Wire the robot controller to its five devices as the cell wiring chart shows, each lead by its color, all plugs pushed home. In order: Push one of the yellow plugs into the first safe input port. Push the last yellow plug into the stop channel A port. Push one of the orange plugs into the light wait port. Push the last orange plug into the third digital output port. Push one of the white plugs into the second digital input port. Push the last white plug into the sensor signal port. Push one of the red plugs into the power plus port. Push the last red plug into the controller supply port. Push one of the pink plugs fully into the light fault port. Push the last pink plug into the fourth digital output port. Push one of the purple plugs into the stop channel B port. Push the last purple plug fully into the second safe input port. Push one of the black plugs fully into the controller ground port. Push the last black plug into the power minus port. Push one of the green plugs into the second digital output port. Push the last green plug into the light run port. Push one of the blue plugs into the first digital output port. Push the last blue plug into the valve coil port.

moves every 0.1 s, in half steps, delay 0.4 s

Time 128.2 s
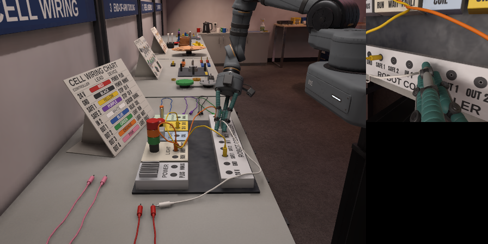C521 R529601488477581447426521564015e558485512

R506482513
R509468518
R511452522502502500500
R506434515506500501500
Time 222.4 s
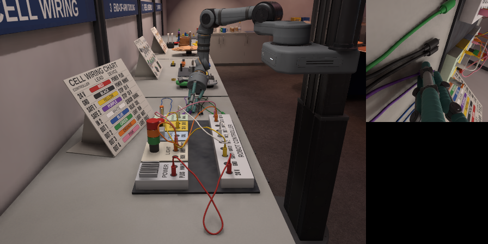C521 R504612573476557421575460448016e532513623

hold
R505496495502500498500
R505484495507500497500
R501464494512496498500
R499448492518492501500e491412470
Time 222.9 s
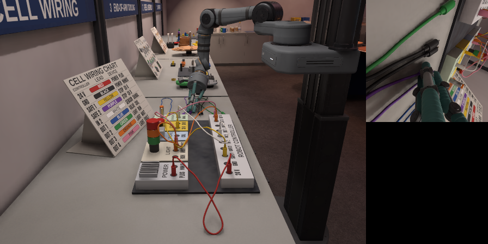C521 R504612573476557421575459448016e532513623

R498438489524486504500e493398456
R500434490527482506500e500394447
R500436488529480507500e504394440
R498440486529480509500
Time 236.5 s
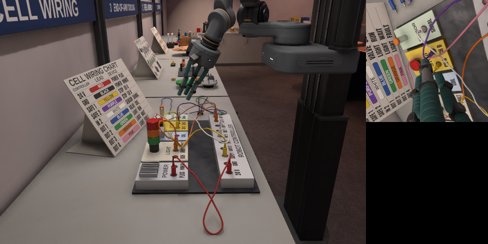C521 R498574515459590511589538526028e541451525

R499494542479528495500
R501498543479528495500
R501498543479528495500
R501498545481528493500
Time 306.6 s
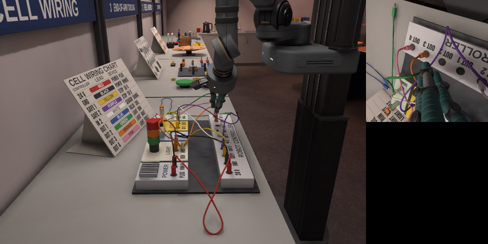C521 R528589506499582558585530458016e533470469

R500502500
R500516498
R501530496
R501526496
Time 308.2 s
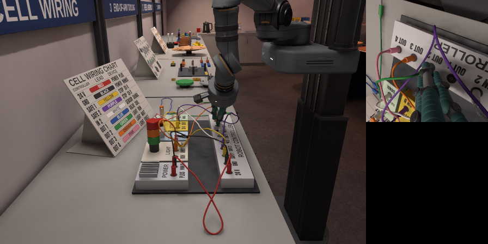C521 R529599505500582558585530458016e531480464

R498518498
R499518496
R498516498
hold
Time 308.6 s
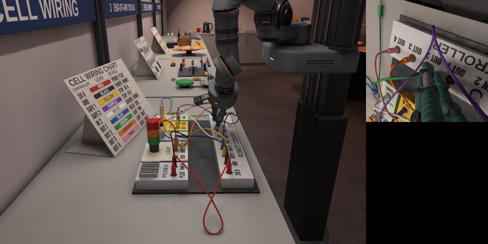C521 R530601505499581558586531458016e531481463

hold
R498504498
R498496498
hold
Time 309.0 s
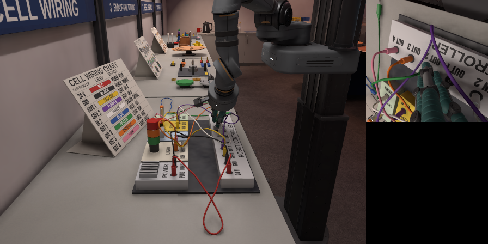C521 R529602505499581559586531458016e531483463

R500496498
hold
hold
hold
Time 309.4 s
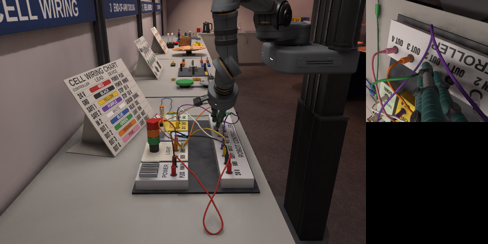C521 R529602505500582557585530457016e530482464

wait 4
R500502498
R500508498
R500506498
R500502498
R500500498
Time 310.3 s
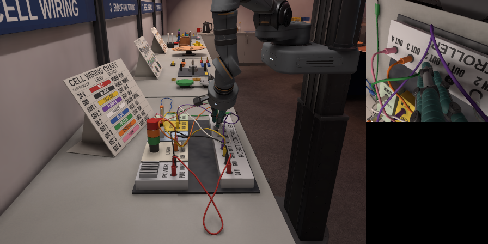C521 R529602505500582557585530457016e530482464

hold
hold
R500500498500500500512
hold
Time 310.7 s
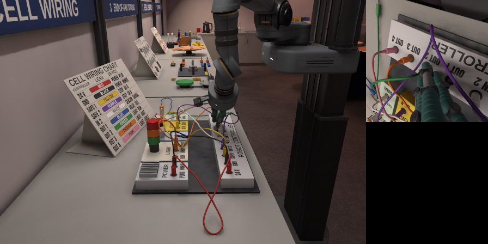C521 R529602505500582558585530458016e530482463

hold
hold
hold
hold
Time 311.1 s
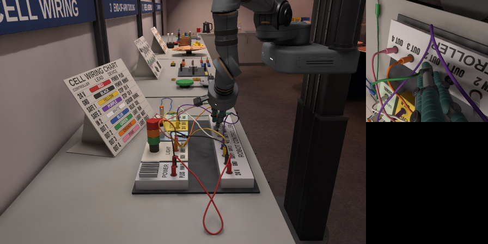C521 R529602505500582557585530458018e530482463

R501496496
R500484490
R499468482
R500452476498500502500
R497434479495496503500
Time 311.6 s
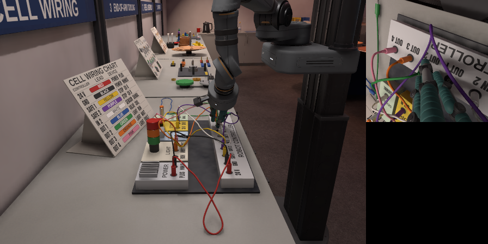C521 R529602505500582557585530458027e530482463

R495414491495490503500
R484408512493486505500
R466418535491482505500
R443440552487482506500
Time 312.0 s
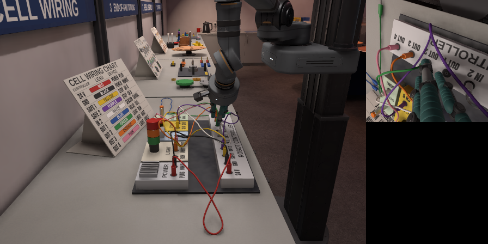C521 R529595501499583556585530457028e534475464

R420466556481484507500
R407486552474486508500
R403496547470488507500
R408498544468486507500
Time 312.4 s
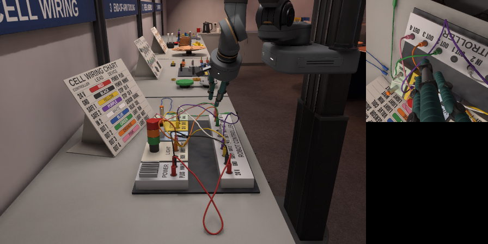C521 R525576502490586550588531465028e543456477

R418498543468484507500
R434496544469482505500
R450496545469480503500
R469496544469480501500
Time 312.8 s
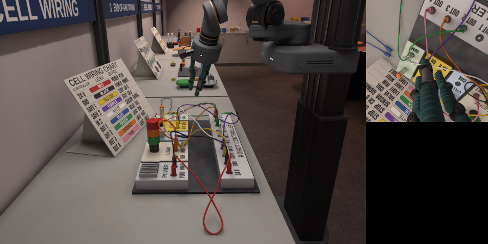C521 R506571514481593532590530468028e537447501

R485494542472480499500
R501494543472478496500
R519496544475476492500
R537496545478474488500
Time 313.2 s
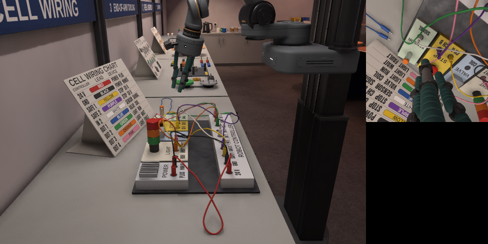C521 R491571523475597507593526474028e531445524

R550498544480474487500
R562500542482472485500
R570502542482470483500
R575506540487470480500
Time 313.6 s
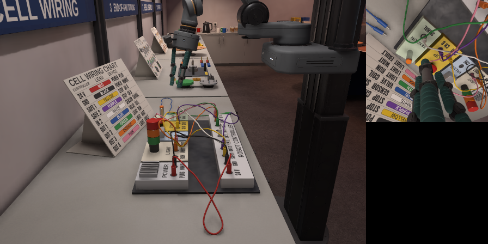C521 R491570533479596483597519486028e530445545

R575508540489470478500
R571512538493468481500
R565516535495468481500
R558520532497468481500
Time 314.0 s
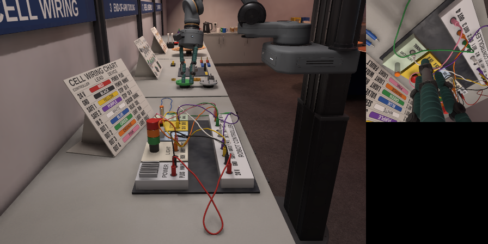C521 R504570543495594467600508506028e531446561

R550522530499466482500
R540526529501464484500
R530530525500464486500
R523532522502464488500
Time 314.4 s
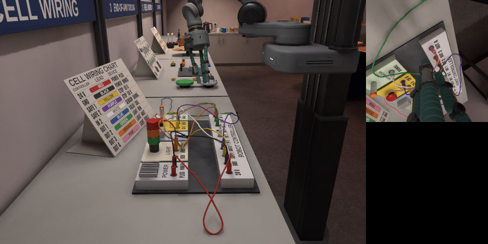C521 R520572552516591463596495529028e528450572

R517534521502466488500
R512538516502466490500
R508542513502464490500
R506544511502464488500
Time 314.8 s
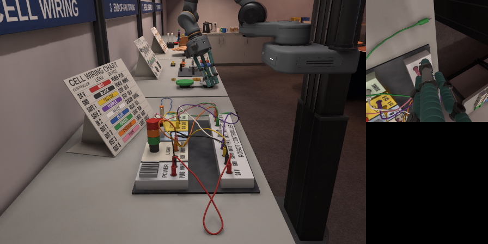C521 R529577558536588469583484553028e521457575

R507550509504466488500
R507556509504470488500
R507560507504474488500
R505554507504484490500
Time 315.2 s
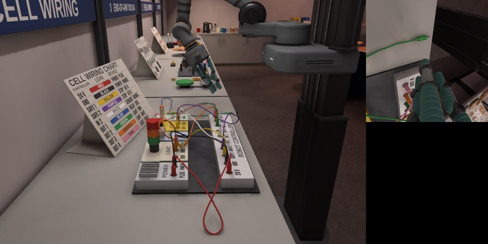C521 R532586562550584481565478573028e511467572

R503540505503494494500
R502524502502498498500
R500510502
hold
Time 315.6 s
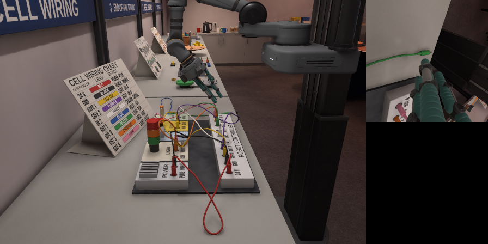C521 R534600564563578497542470586028e499486565

hold
hold
R506504499501500496500
R512508498501498492500
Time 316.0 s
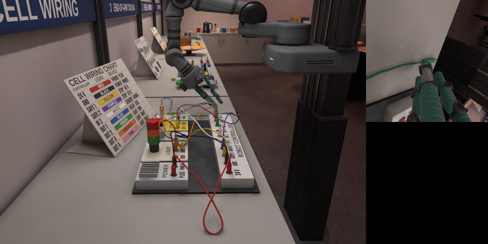C521 R534604565565576499540468586028e498490565

R520512499500496486500
R528516501499496480500
R532522501500496476500
R533522499500496478500
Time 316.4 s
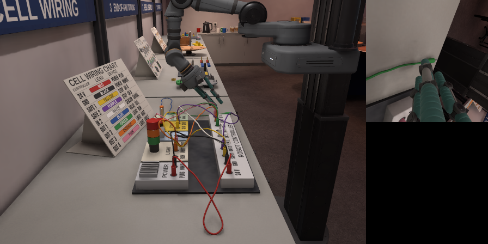C521 R535604565565576499540467586028e497490565

R527518498501496482500
R520514499500496488500
R510514500501498494500
R504516501
